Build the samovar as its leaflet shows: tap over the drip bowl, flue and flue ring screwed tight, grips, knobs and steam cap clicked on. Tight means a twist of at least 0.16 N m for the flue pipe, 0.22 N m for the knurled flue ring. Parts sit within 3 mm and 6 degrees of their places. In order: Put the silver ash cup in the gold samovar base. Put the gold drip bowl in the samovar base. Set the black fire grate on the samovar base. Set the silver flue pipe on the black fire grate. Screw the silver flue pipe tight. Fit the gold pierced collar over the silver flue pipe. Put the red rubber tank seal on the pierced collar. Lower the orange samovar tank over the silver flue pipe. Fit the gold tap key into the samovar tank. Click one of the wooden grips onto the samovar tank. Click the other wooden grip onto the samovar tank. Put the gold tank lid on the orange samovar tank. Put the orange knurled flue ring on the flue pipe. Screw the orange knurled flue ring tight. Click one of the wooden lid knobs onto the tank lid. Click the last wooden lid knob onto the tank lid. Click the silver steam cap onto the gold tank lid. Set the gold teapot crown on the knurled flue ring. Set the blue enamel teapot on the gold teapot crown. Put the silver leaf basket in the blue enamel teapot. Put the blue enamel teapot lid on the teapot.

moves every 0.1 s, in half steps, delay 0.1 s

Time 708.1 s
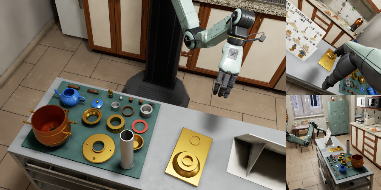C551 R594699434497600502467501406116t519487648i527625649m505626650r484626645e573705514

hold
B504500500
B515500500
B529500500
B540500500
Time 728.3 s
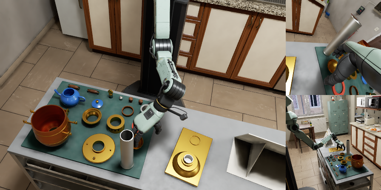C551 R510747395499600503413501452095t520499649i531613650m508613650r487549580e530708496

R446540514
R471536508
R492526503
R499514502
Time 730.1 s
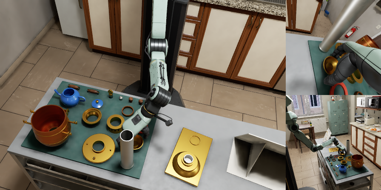C551 R500761398498600503412500452090t520502649i531610650m508610650r487549580e525712501

Rt500504500i500496500m500495500
Rt500504500i500496500m500495500
Rt500504500i500496500m500495500
Rt500504500i500496500m500495500
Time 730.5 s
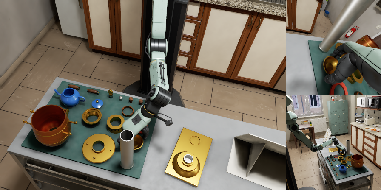C551 R500761398498600503412500452076t520508649i531604650m508602650r487549580e525712501

Rt500504500i500496500m500495500
Rt500504500i500496500m500495500
Rt500499500i500495500m500500499
hold
Rt499501500i500501500m500499500
Rt500507500i499500500m500497500r500500499
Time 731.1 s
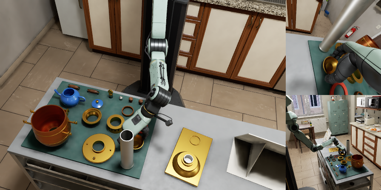C551 R500761398498600503412500452074t520508649i531600650m508601650r487549580e525712501

Rt500511500i500498500m500495500r500500496
R500498500t501512500i500495500m500494499
R502486501t500510500r500500496
R506470502i499494500m500493499r500500497
R519458505r500500497
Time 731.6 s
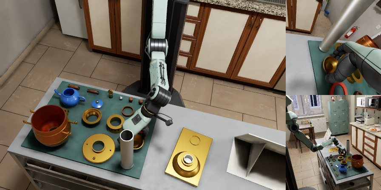C551 R501760398498600503412500452071t520511649i531600650m508600650r487549576e525712501

R536452507r500501497
R551456513
R560464516t501511499r500501497
R565472516
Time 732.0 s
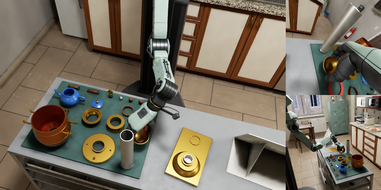C551 R508750400498600503412500452070t520510649i531599650m508600650r487550572e528712501

R565478514r500501497
R566490512
R567500508
R570504507r500501499
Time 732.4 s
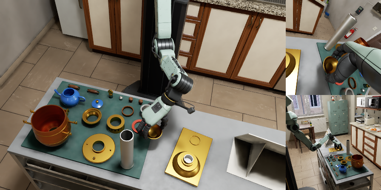C551 R522746403498600503412500452070t520510648i531599650m508600650r487551569e534712502

R572504508
R572500508
R573498506
R574500507
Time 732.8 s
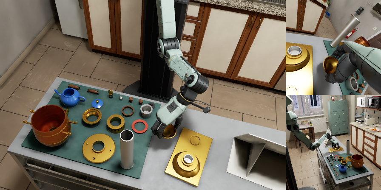C551 R538747404498600503412500452070t520510648i531599650m508600650r486552568e540711502

R576504509
R574502509
R570500507
R564506501
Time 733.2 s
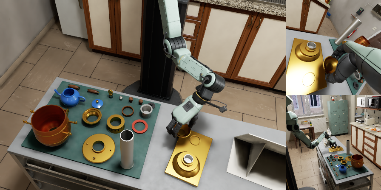C551 R555747406498600503412500452070t520510648i531599650m508600650r486552568e547709501

R560518493
R553532490
R542540490501500498500
R524536494
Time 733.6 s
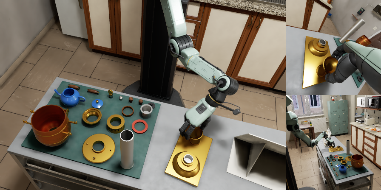C551 R570753405498600504412500452070t520510648i531599650m508600650r486552568e555705498

R509524499
R499510502
R497502501
hold
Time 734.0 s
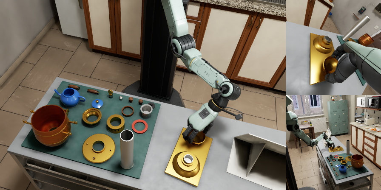C551 R572757404499600504412501452070t520510648i531599650m508600650r486552568e556704498

hold
R501500498
R499502497
R499504497
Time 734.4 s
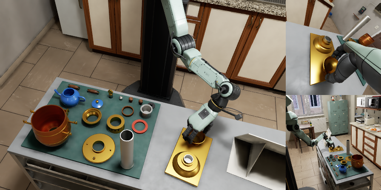C551 R572757404499600504412501452070t520510648i531599650m508600650r486552568e555704498

R499508497
R501510498
R500508500
R499506502
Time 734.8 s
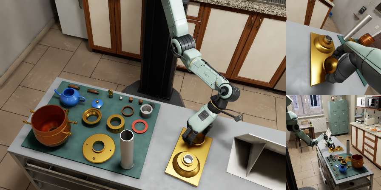C551 R571759404499600504412501452070t520510648i530599650m508600650r486552568e555704497

R499506502
hold
hold
hold
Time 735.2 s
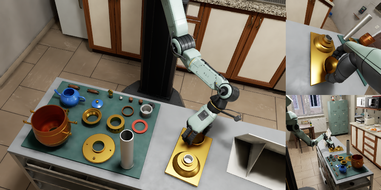C551 R571760404499600504412501452070t520511648i530599650m508599650r486552568e555704498

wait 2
R499500502
hold
R499502502
R499502502
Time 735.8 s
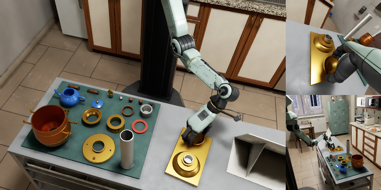C551 R571760404499600504412501452069t520511648i530599650m508599650r486552568e555705498

R500504500
R500506500
R500504500
hold
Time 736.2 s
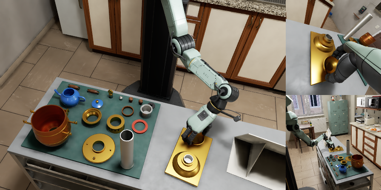C551 R571761404499600504412501452069t520511648i530599650m508599650r486552568e555705498

hold
Rt500511500i500493499m500494499
R500498500
hold
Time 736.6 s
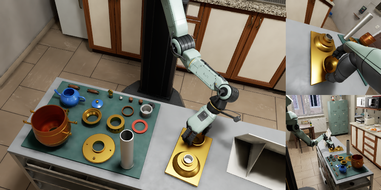C551 R571761404499600504412501452066t520513648i531598650m508597649r486552568e555705498

Rt500508500i500495500m500496500
Rt500503500i500498500m500499500
Rt501500500i500501500m500501500
Rt500499500
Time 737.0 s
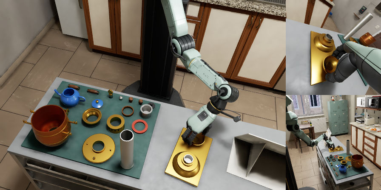C551 R571761404499600504412501452067t520512649i531598650m508597650r486552568e555705498

Ri499501500m500501500
Rt500499500i499501500m500501500
Rt500497500i500503500m500504500
Rt500493500i500507500m500507500r500499503
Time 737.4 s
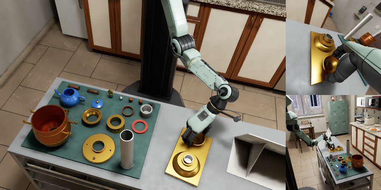C551 R571761404499600504412501452070t520510649i530600650m508599650r486552568e555705498

Rt500489500i500509500m500510500r500498507
Rt500490500i500510500m500511500r500497508
Rt500492500i500509500m500510500r500498507
Rr500499505
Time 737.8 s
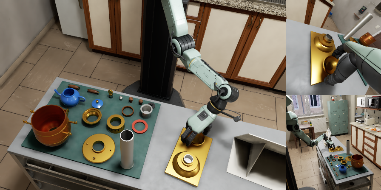C551 R571761404499600504412501452093t520499649i531611650m508611650r487549575e555705498

hold
Rr500500502
R500498500
R500486500
R497472501
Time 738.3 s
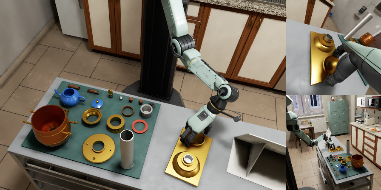C551 R571761404499600504412501452100t520496649i531615650m508615650r487548580e555705498

R492458503
R486452508
R482446514
R478448519
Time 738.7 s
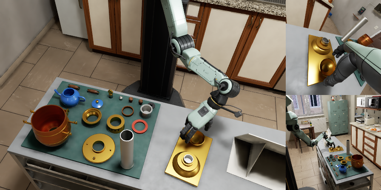C551 R569751405499600503412501452100t520496649i531615650m508615650r487548580e554706499

R484464515
R490480509
R496492505
hold
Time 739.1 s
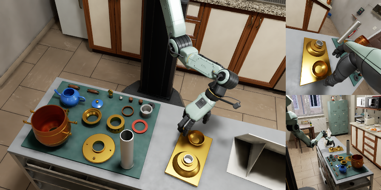C551 R566744409499600503412501452100t520496649i531615650m508615650r487548580e553707501

R500500500
hold
Rt500501500i500499500m500498500
R494500504500492500500t500505500i500495500m500495500
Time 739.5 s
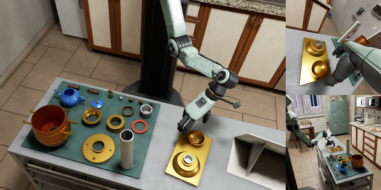C551 R566744409499600504412501452100t520496649i531615650m508615650r487548580e553707501

R488500510500484500500t500508500i500492500m500491500
R480498518500474500500t500510500i500490500m500490500
R476496523500468500500t500511500i500490500m500489500
R475498527500466500500t500511500i500490500m500489500
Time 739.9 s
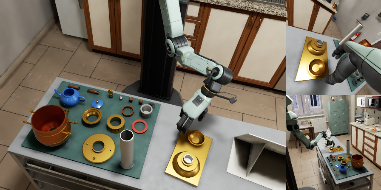C551 R563743412498600504421501439081t520506649i531605650m508605650r487548580e549711505

R476498525500464500500t500510500i500489500m500489500
R474500522500464500500t500510500i500489500m500489500
R474500522500464500500t500510500i500489500m500489500
R473498522500466500500t500509500i500489500m500489500
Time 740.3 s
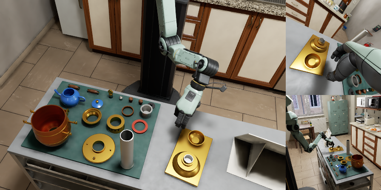C551 R556743418497600503444501417050t520520649i531590650m508589650r487548580e540719517

R472496524500466500500t500509500i500494500m500495500
R472496524500466500500t500510500i500494500m500495500
R474496524498464499500t500500499i500498500m500498500
R474496524501464498500t500504499i500495499m500495499r500500498
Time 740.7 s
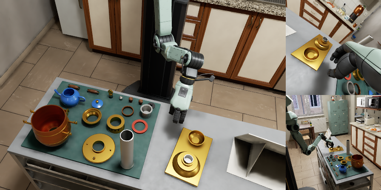C551 R550742422496600502465500406033t520530649i531582650m508582650r487548580e535722524

R474498524501466498500t500502500i500498500m500498500r500501500
R476498525500466500500t500501500i500499500m500499500r500500501
R476498525500464500500t500504500i500498500m500498500r500500499
R474498524500464500500t499501500i500501500m500501500r500500501
